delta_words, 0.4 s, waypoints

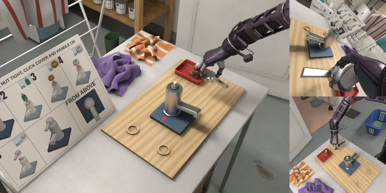R 242 712 819, 0 100 0, -100 0 1, 36, tips 13 15 104, 20 63 105, 5 64 105, -8 34 49, -18 34 44. Base. Camera 1683, 1 71 71, 100 -1 0

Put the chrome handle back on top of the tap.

R left 64 up 63 near 45 ccw 8 close 15t502526493i498486497m500487496r500501499l500500500 B500500500
